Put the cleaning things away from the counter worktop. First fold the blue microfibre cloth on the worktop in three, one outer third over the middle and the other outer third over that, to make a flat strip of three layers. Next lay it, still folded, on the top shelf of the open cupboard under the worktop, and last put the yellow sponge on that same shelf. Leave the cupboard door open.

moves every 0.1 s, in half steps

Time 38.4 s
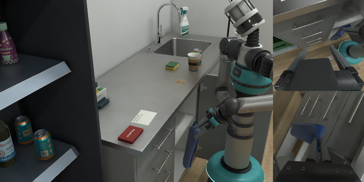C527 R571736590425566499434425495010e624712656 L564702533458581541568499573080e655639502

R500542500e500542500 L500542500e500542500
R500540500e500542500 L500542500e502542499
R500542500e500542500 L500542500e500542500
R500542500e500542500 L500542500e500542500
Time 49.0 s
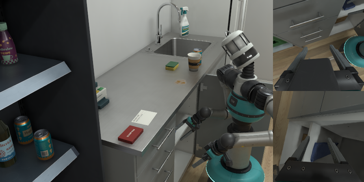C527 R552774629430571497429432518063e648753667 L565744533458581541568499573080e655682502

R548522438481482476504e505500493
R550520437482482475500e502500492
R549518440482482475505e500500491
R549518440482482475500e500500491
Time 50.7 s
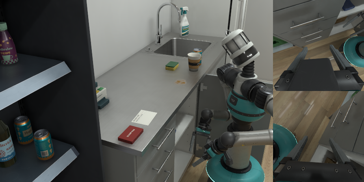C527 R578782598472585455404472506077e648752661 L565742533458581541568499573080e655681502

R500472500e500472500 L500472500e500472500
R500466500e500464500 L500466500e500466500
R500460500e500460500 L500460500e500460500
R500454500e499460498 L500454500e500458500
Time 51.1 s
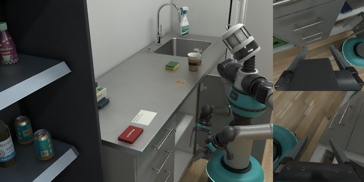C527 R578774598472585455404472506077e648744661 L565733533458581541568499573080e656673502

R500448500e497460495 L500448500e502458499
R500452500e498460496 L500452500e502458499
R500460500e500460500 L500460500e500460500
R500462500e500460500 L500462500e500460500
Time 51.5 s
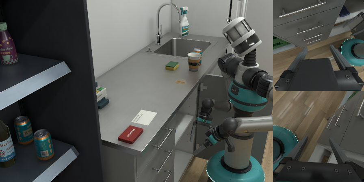C527 R578763598472585455404472506077e648735661 L565723533458581541568499573080e656664502

R500460500e500460500 L500460500e500460500
R500460500e500460500 L500460500e500460500
R500462500e500460500 L500462500e500460500
R500460500e500460500 L500460500e500460500
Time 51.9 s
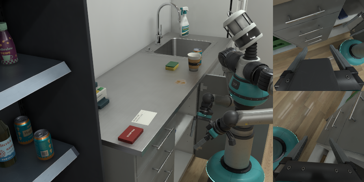C527 R578754598472585455404472506077e648726661 L565714533458581541568499573080e656655502

R500462500e500460500 L498460501e500460500
R500462500e500460500 L500462500e500462500
R500460500e500460500 L500460500e500460500
R500460500e500460500 L500460500e500460500
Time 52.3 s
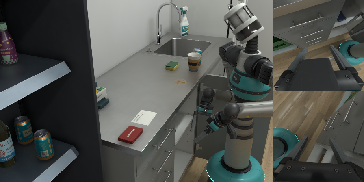C527 R578746598472585455404472506077e648718661 L564705533458581541568499573080e656647502

R500460500e500460500 L500462500e500460500
R500462500e500460500 L500464500e500460500
R500462500e500460500 L500462500e500460500
R500460500e500460500 L500458500e500460500
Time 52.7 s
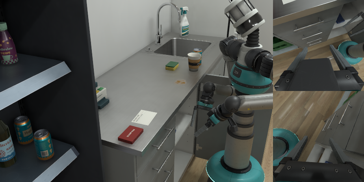C527 R578737598472585455404472506077e648709661 L565697533458581541568499573080e656638502

R500458500e500460500 L500458500e500460500
R500460500e500460500 L500462500e500460500
R500460500e500460500 L500460500e500460500
R500460500e500460500 L500458500e500460500
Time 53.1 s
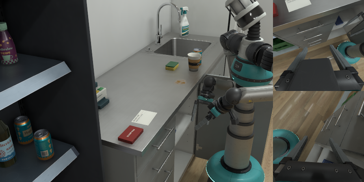C527 R578728598472585455404472506077e648700661 L564688533458581541568499573080e656629502

R500462500e500460500 L500462500e500462500
R500462500e500460500 L500462500e500462500
R500460500e500460500 L500460500e500460500
R500458500e500460500 L500460500e500458500
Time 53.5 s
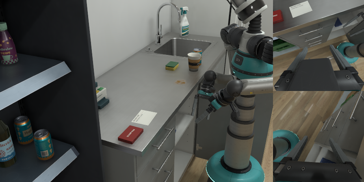C527 R578719598472585455404472506077e648691661 L565679533458581541568499573080e656620502

R500460500e500460500 L500460500e500460500
R500462500e500460500 L500460500e500460500
R500460500e500460500 L500460500e500460500
R500460500e500460500 L500460500e500460500
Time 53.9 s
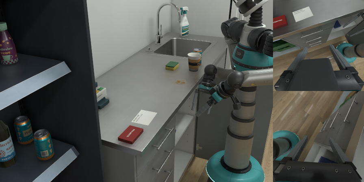C527 R578710598472585455404472506077e648682661 L564670533458581541568499573080e656611502

R500462500e500460500 L500462500e500460500
R500462500e500460500 L500462500e500460500
R500460500e500460500 L500460500e500460500
R500460500e500460500 L500460500e500460500
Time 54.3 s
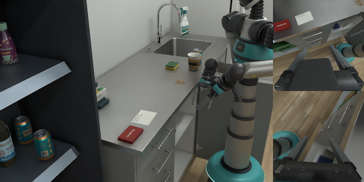C527 R578702598472585455404472506077e648673661 L565662533458581541568499573080e656602502

R500464500e501460502 L500464500e500462500
R500472500e502460504 L500472500e498462501
R500480500e502470504 L500480500e498472501
R500488500e501484502 L498486501e500484500
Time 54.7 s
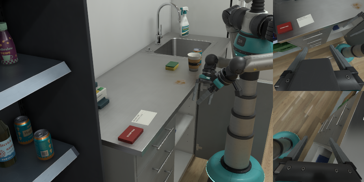C527 R578696598472585455404472506077e648665661 L565656533458581541569499573080e655594502

Re500494500
R500498500
hold
hold
R492492523499500498500
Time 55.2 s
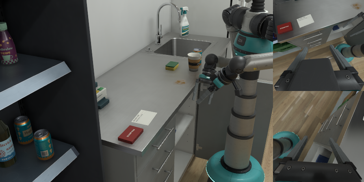C527 R578695598473585455404472506077e648664661 L564655533458581541569499573080e655594502

R482486546497502495500
R474484566496504493500
R470480580496504493500
R467478586494504494500e472500549
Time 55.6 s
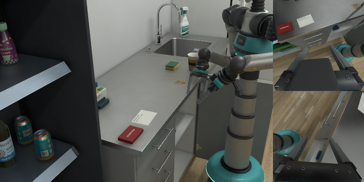C527 R572691614476585453403477509077e645665668 L564655533458581541568499573080e655594502

R466478589494504492500
R467478590495504491500
R467478590495504491500
R466478589495506491500
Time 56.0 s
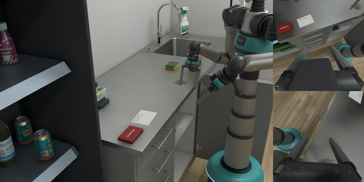C527 R565687634480584450402484513077e638664678 L564655533458581541568499573080e655594502

R467478590495506491500e462484561
R467478590496504493500e463474579
R465476591496504493500e464464585
R466476589495504491500e467462574
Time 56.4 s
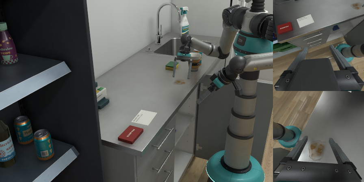C527 R557682654483584448402491517077e630659694 L564655533458581541568499573080e655594502

R469478589495506491500e472456571
R472482592496506493500e482460560
R479488593495508496500
R487494593496512497500
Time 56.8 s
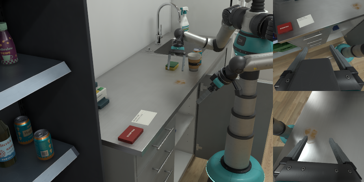C527 R552679674484582446403497523077e625651706 L564655533458581541568499573080e655594502

R495498596498514496500e514468538
R500502598497514499500e519466540
R504504600498514501500
R505506599497516499500
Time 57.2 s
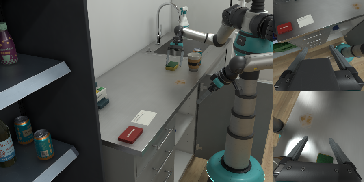C527 R552679696479581446406498533077e628645713 L564655533458581541568499573080e655594502

R506506596497516499500
R506506596499516498500 L500500500
R505506590499516498500
R502504576500512500500
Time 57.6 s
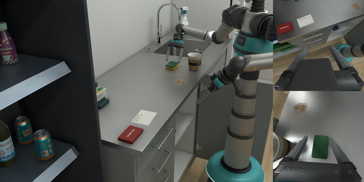C527 R553680717473580447410500544077e628641717 L564655533458581541568499573080e655594502

R502504558500510500500
R502502533
hold
hold
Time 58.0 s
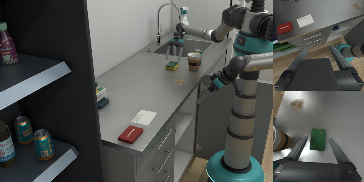C527 R553681723472580448412500547077e627639718 L564655533458581541568499573080e655594502

hold
R500518500
R501536502
R501542502
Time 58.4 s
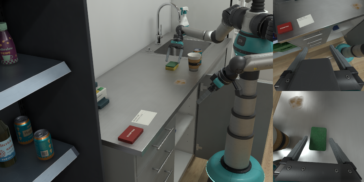C527 R553686723472580448412500547077e626640717 L564655533458581541568499573080e655594502

R501542502
R503542501
R502538499
R500522500
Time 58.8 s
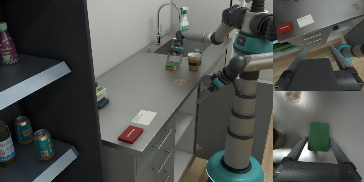C527 R553694723472580447412500547078e625642716 L565655533458581541568499573080e655594502

R500508500
hold
R500506500500500500466
hold
